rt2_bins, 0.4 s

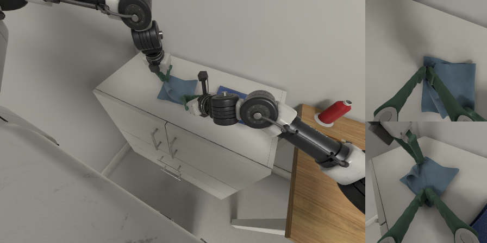R 600 224 820, 40 70 -58, 87 -50 0, 0. L 669 367 827, 37 8 -93, 18 -98 -2, 2. Camera 222 34 1276, 50 26 -83, 47 -88 0

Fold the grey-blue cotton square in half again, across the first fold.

0 128 128 128 128 128 128 254 135 125 129 128 128 115 245
